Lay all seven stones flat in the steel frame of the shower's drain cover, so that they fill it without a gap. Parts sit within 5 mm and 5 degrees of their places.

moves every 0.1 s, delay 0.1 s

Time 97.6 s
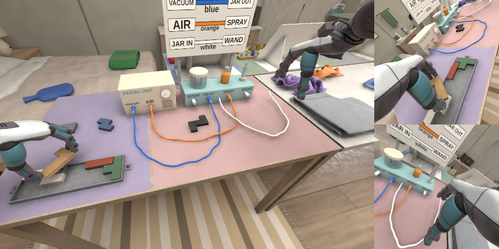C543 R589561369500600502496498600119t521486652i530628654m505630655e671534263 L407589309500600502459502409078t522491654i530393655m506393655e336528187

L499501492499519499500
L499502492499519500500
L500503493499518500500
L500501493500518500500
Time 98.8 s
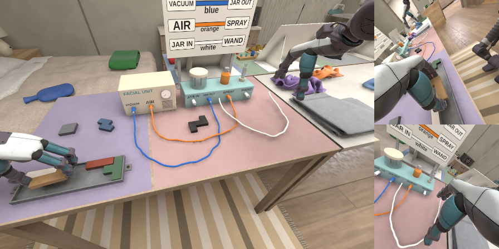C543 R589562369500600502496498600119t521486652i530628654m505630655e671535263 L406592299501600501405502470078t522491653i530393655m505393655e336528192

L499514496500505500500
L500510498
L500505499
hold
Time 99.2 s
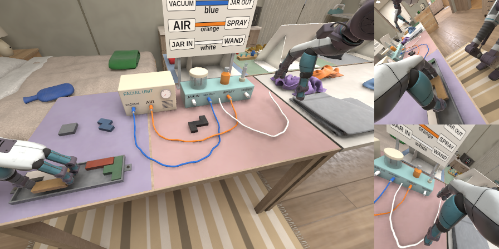C543 R589561370500600502496498600119t521486652i530628654m505630655e671535263 L406597298502600501402502478078t522491653i530393655m505393655e336529194

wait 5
L500500500
L500501499
hold
hold
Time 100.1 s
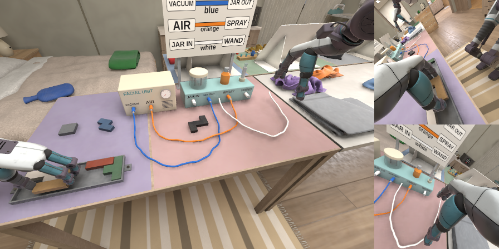C543 R589561370500600502496498600119t521486652i530628654m505630655e671535263 L406597298501600501402502478078t522491653i530393655m505393655e336529194

L500500500
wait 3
L500500500
hold
L499501500
L499502500
L500503500
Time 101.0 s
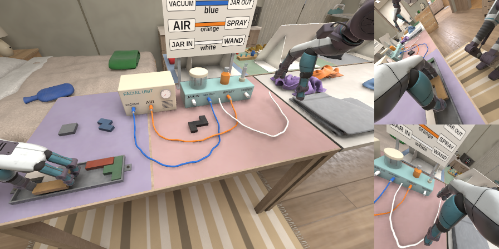C543 R589561370500600502496498600119t521486652i530628654m505630655e671535263 L406598298501600501402502478078t522491653i530393655m505393655e336530194

L501503500
L500503500
L500503500
L500503500500499500500
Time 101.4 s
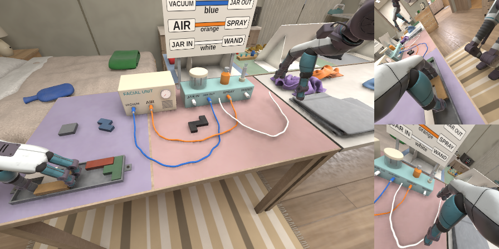C543 R589561370500600502496498600119t521486652i530628654m505630655e671535263 L406599298501600501402502478078t522491653i530393655m505393655e336530194

L500503499
L499503499
hold
L500501500
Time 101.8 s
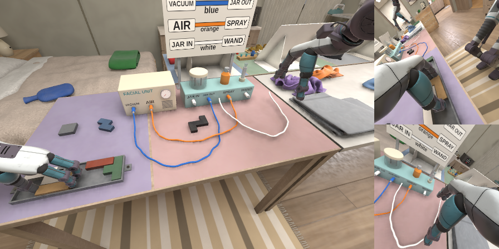C542 R589561370500600502496498600119t521486652i530628654m505630655e671535263 L406601297501600501403502477078t522491653i530393655m505393655e336530193

L500501500
hold
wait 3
L500500499
hold
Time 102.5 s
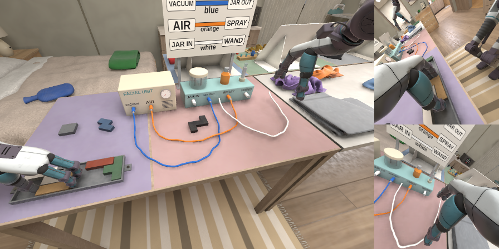C543 R589561370500600502496498600119t521486652i530628654m505630655e671535263 L406601297501600501403502477078t522491653i530393655m506393655e336531193

L500500499
hold
L500499499
hold
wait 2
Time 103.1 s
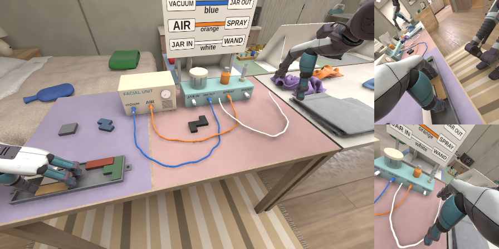C543 R589561370500600502496498600119t521486652i530628654m505630655e671535263 L406601297501600501403502477078t521491653i530393655m505393655e336531193

L500500500500501500500t500492500i500505500m500503500
Lt501500500i500500501m500501500
Lt500501500i500499500m500499500
L500500499
Lt499500500i500499500m500499500
Lt500501500i500499500m500499500
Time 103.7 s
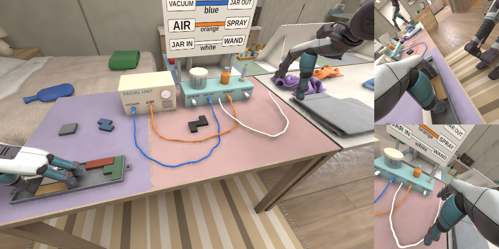C543 R589561370500600502496498600119t521486652i530628654m505630655e671535263 L406601297502600501402502478082t521493653i530391655m505391655e336531193

Lt500505500i500495500m500494500
Lt501506500i500495500
Lt500504500
hold
hold
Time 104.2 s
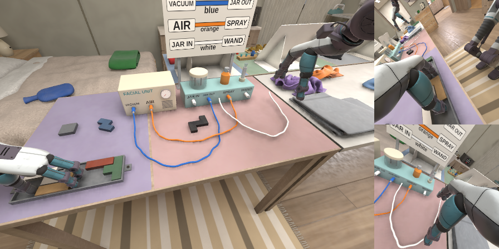C543 R589561370500600502496498600119t521486652i530628654m505630655e671535263 L406601297501600501402502478092t521498653i530387655m505386655e336531193

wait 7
L500499500
L500497500
L500494500
L500491500
L500490500
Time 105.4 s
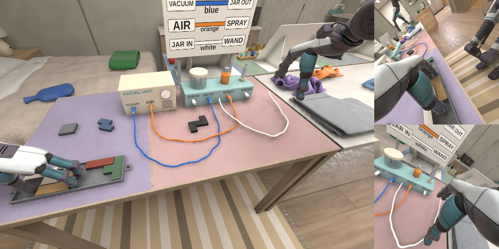C543 R589561370500600502496498600119t521486652i530628654m505630655e671535263 L406600297501600501402502478093t521499653i530386655m505386655e336531193

Re500501500 L500490500e500494500
L500492500
L500495500
L499498500
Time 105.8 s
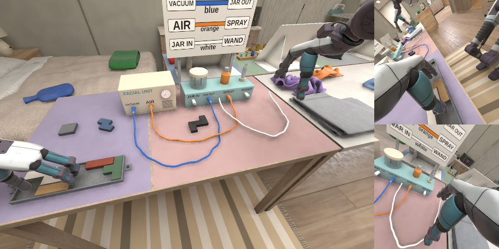C543 R589561369500600502496498600119t521486652i530628654m505630655e671535263 L406595297501600501402502478093t521499653i530386655m505386655e336529192

hold
L500500500
hold
hold
hold
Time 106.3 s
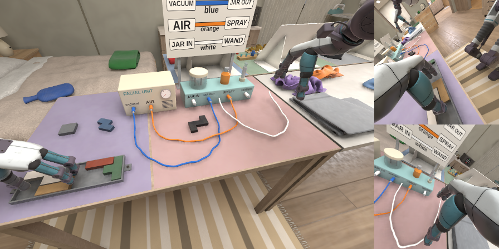C543 R589561369500600502496498600119t521486652i530628654m505630655e671535263 L405595297502600501402502478093t521499653i530386655m505386655e336529192

L499496500t500497500i500501500m501503500
L499492500500499500500t500493500i500505500m501507500
L498489504500496500500t500490500i500508500m500510500
L497488509500493500500t500496500i500509500m500505500
L493490515500488500500t500496500i500503500m500504500
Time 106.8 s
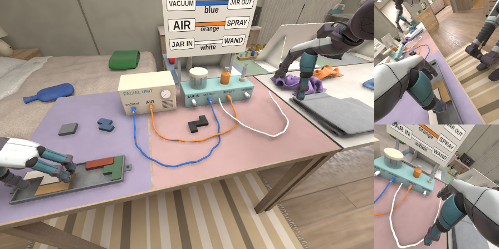C542 R589561369500600502496498600119t521486652i530628654m505630655e671535263 L405592297501600501403502476081t521493653i530391655m506392655e336528192

L491495520500484500500t500497500i500503500
L490497522500482500500i500500499
L490498523500481500500t500501500i500499500
L490497523501481500500t500499500i500500499m500501500
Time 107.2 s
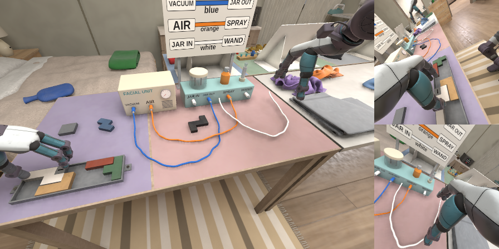C542 R589561369500600502496498600119t521486652i530628654m505630655e671535263 L402590304501600500409501459073t521489653i530395655m506396655e336528193

L490497523501482500500i500501500e501495503
L490496523501482500500t500499500
L490496523501481500500
L490497523501481500500
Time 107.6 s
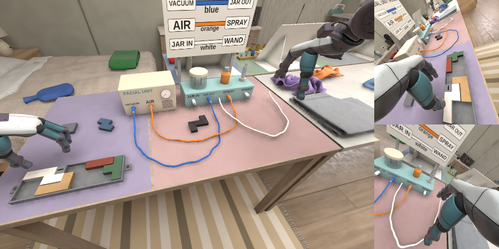C542 R589561369500600502496498600119t521486652i530628654m505630655e671535263 L398588313502600500423501436072t521488653i530396654m506396655e336526194

L490497524501481501500
L490497524501482501500
L491498523501482500500
L491499523501481500500
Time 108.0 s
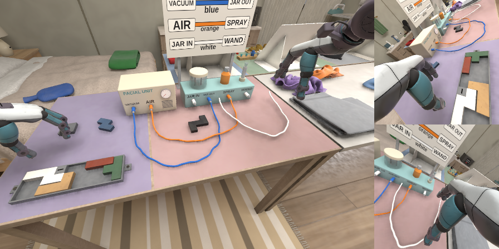C542 R589561369500600502496498600119t521486652i530628654m505630655e671535263 L394587323501600501444501417072t521488653i530396655m506396655e336524198

L491500524501481501500
L491501525501481501500
L491503525501481501500
L491504525501482501500
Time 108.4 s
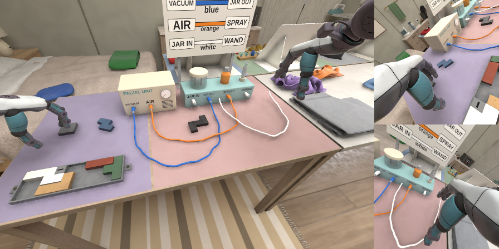C542 R589561369500600502496498600119t521486652i530628654m505630655e671535263 L390586333501600501468502405072t521488653i530396655m506396655e337522204

L491504525501482501500
L490503525501481501500
L489503525500481500500
L489503525500481500500
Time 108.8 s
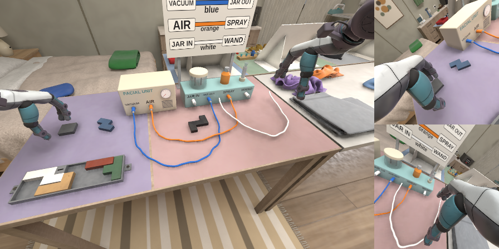C542 R589561369500600502496498600119t521486652i530628654m505630655e671535263 L385588345500600502498502400072t521488653i530396655m506397655e338520213

L491504524501482501500
L493508519501486502500e506494522
L495512513500491501500
L497513507500495501500
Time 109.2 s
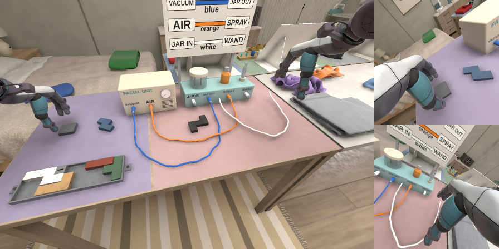C543 R589561369500600502496498600119t521486652i530628654m505630655e671535263 L381589354500600502522502403072t521488653i530396655m506397655e340518223

L499510502
L500506500
hold
hold
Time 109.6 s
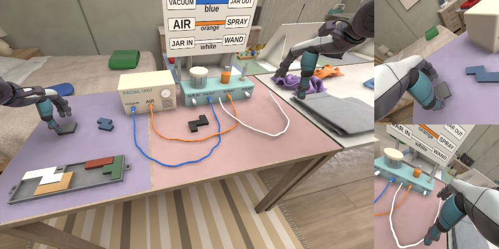C543 R589560369500600502496498600119t521486652i530628654m505630655e671535263 L380593356500600502527502404072t521488653i530396655m506397655e341519225

hold
L500501500
L500502500
L500504500
L500505500
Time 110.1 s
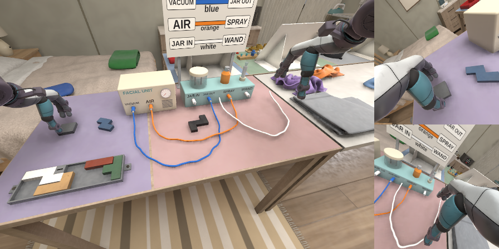C542 R589560369500600502496498600119t521486652i530628654m505630655e671535263 L380594356499600502527502404072t521488653i530396655m506397655e341519225

L500508499
L500510499
L500512500
L500511501
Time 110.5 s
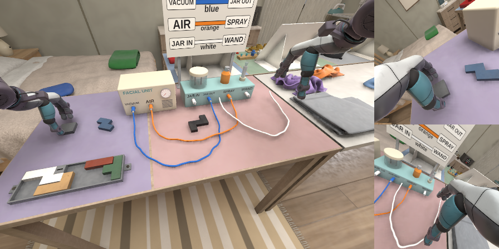C542 R589560369500600502496498600119t521486652i530628654m505630655e671535263 L380597356499600502527502404072t521488653i530396655m506397655e341520226

L500509500
L500507500500501500500
L500505500
hold
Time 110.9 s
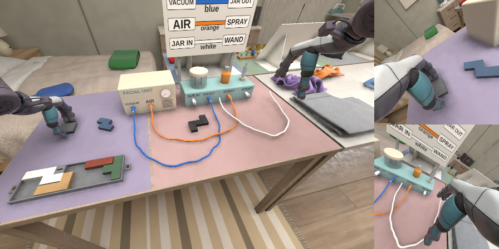C543 R589560369500600502496498600119t521486652i530628654m505630655e671535263 L380601356499600502526502403072t521488653i530396655m506397655e340522226

L500501500
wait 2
Lt500497500i500504500m500504500
Lt500493500i500507500m500507500
Lt500490500i500510500m500510500
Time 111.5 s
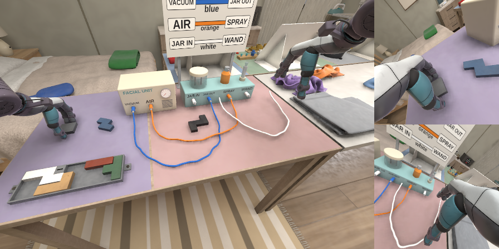C542 R589560369500600502496498600119t521486652i530628654m505630655e671535263 L380601356499600502526502403069t521487653i530398655m506399655e340522226

Lt500489500i500510500m500511500
Lt500489500i500505500m500506500
Lt500502500i500505500m500499500
Lt500497500i500503500m500502499
L500501500t501492498i500506499m500505498
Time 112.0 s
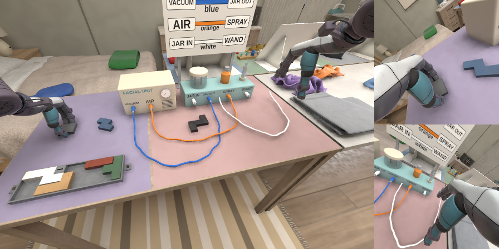C542 R589560369500600502496498600119t521486652i530628654m505630655e671535263 L380601356499600502526502403053t521480654i530408655m506407655e340522227

Lt501485497i500508498m500506498
Lt501486498
Lt501485498i500509498m500506499
Li500509499
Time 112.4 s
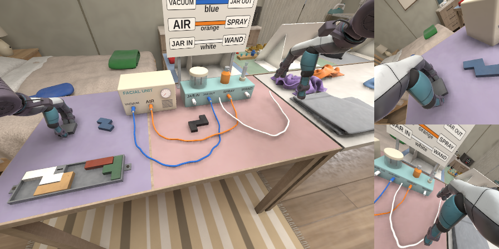C542 R589560369500600502496498600119t521486652i530628654m505630655e671535263 L380601356499600502526502403051t521479653i530409654m506409654e340522226

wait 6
L500499500
L500498500
L500496500
L500493500
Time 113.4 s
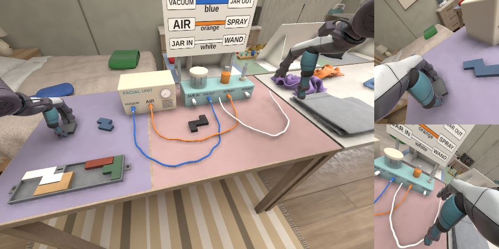C543 R589560369500600502496498600119t521486652i530628654m505630655e671535263 L380601356499600502526502403050t521479653i530409655m506409655e340522226

L500491500
L500490500e501494500
L500491501
L500492501
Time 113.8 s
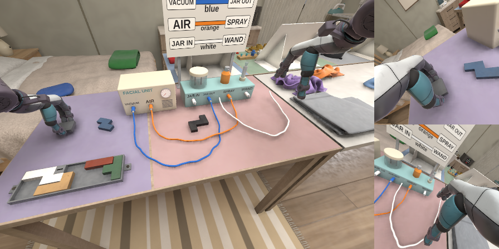C543 R589560369500600502496498600119t521486652i530628654m505630655e671535263 L380598356499600502526502403050t521479653i530409655m506409655e340521226

L500495500
L500496500
hold
hold
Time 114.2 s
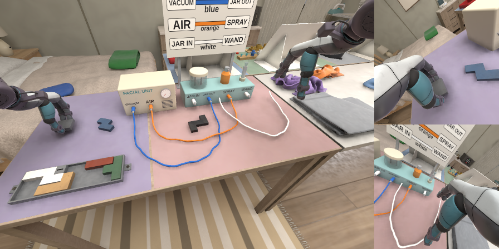C543 R589561369500600502496498600119t521486652i530628654m505630655e671535263 L380596356499600502526502403050t521479653i530409655m506409655e341520226

hold
L500497498
L500493494501500500500
L501488488502500500500
L501486481
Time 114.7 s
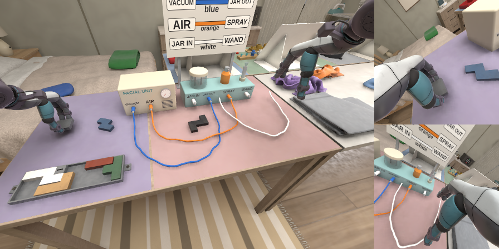C543 R589561369500600502496498600119t521486652i530628654m505630655e671535263 L380595355499600502526503403050t521479653i530409655m506409655e340520224

L502488472501501500500e494500472
L503494464501501500500
L505498460501501501500
L506501459501501500500
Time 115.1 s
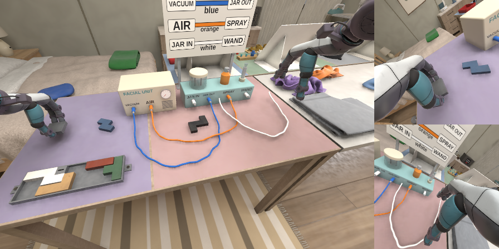C543 R589561370500600502496498600119t521486652i530628654m505630655e671534263 L381591347499600505525505403050t521479653i530409655m506409655e338522213

L506500459501501500500
L505500458
L506500458500501500500
L506500459501501500500
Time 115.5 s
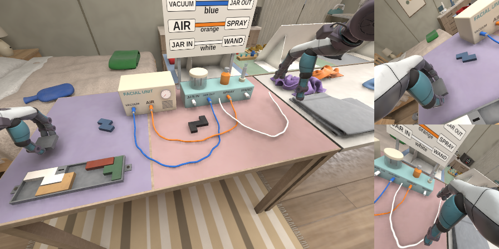C543 R589562370500600502496498600119t521486652i530628654m505630655e671535263 L383591327498600507524507403050t521479653i530409655m506409655e336527196

L506501460501501500500
L506501459
L506500460500501500500
L505502462
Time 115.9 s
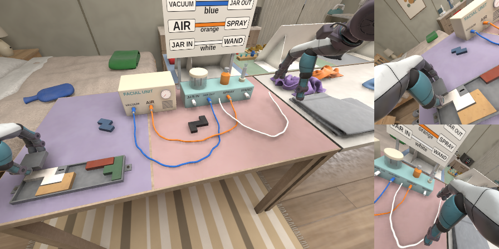C543 R589562370500600502496498600119t521486652i530628654m505630655e671535263 L386591310498600509523509403050t521479653i530409655m506409655e337533178

L505508471499501500500e507514469
L504513481
L503513490
L502509495
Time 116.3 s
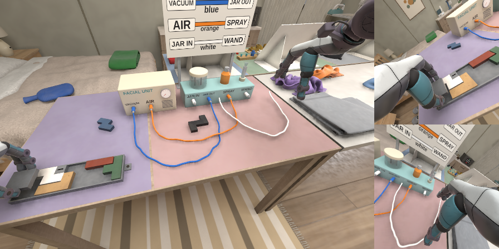C542 R589561369500600502496498600119t521486652i530628654m505630655e671535264 L388593297498600509521509403050t521479653i530409655m506409655e340538165

L501505498
hold
hold
hold
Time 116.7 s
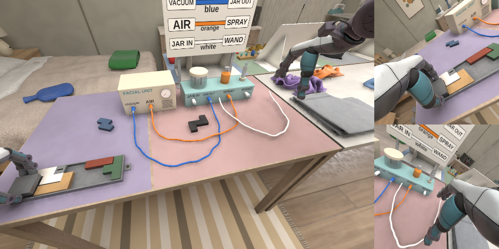C542 R589561369500600502496498600119t521486652i530628654m505630655e671535263 L389596296498600509521509403050t521479653i530409655m506409655e340538164

hold
L499500500
hold
L500501499
L500501499
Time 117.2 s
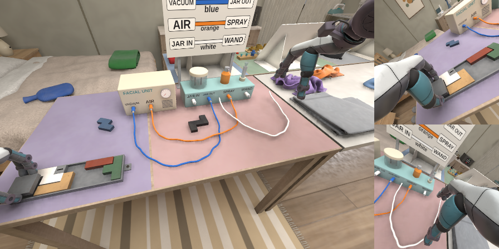C543 R589561369500600502496498600119t521486652i530628654m505630655e671535263 L389596296498600508521509403050t521479653i530409655m506409655e340538164

L500501499
hold
L500501500
hold
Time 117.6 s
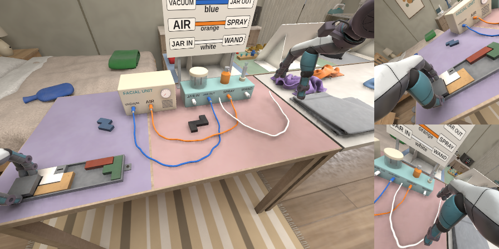C543 R589561369500600502496498600119t521486652i530628654m505630655e671535263 L389596296498600509521509403050t521479653i530409655m506409655e340538163

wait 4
L499500500
L499501499
L500502499
L500502500
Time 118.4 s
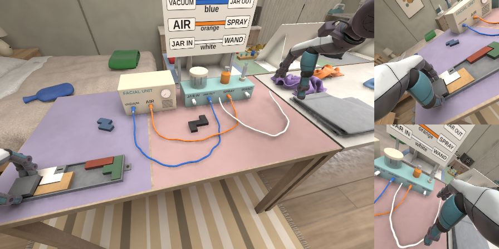C543 R589561369500600502496498600119t521486652i530628654m505630655e671535263 L388597296498600508521509403050t521479653i530409655m506409655e340538163

L500502500
hold
L500501499
hold
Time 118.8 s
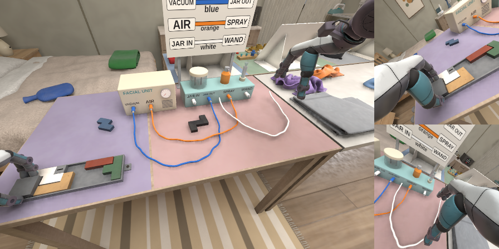C543 R589561369500600502496498600119t521486652i530628654m505630655e671535263 L388598295498600508521509403050t521479653i530409655m506409655e340538163

hold
hold
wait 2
L500501500501500500500
hold
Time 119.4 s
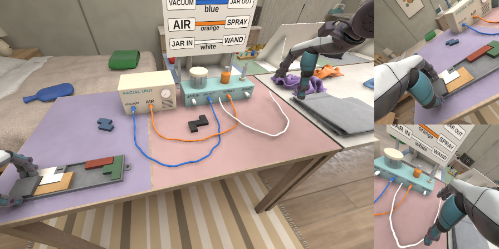C543 R589561369500600502496498600119t521486652i530628654m505630655e671535263 L388598295498600509521509403050t521479653i530409655m506409655e340538163

L501501500501500500500
L501502500
hold
hold
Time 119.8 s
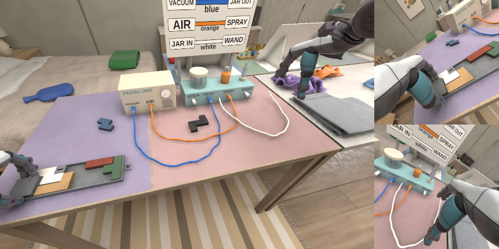C542 R589561369500600502496498600119t521486652i530628654m505630655e671535263 L388598295498599511521511403050t521479653i530409655m506409654e340539162

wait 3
Lt500492499i500505499m500503499
Lt500501500i500501500m500501500
Li500499500m500499500
hold
Lt501500500i500498500m500498500
L500502501t500501500i500498500m500498500
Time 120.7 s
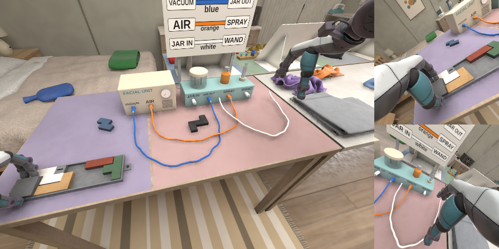C542 R589561369500600502496498600119t521486652i530628654m505630655e671535263 L388598295498599511521511403053t521482653i530408655m506408654e340539162

Lt500504500i500493500m500493500
Lt500505500i500489500m500490500
L500502501500500500500t500503500i500489500m500490500
Lt500500501i500492500m500492500
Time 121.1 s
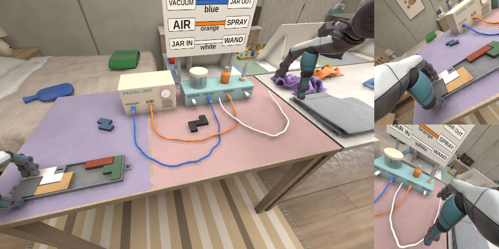C542 R589561369500600502496498600119t521486652i530628654m505630655e671535263 L388598295498599511521511403062t521485653i530403654m506403654e340539162

Lt500499500i500499500
L500500500i500503500
Lm500499501
Lm500501501
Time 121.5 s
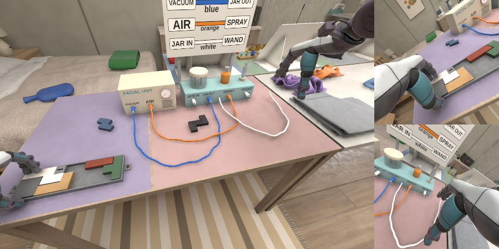C542 R589561369500600502496498600119t521486652i530628654m505630655e671535263 L388598296498599511521511403068t521485653i530397654m506395654e340539162

Li500502500m500504500
Li500501500m500504500
Lm500505500
hold
Lm500504500
hold
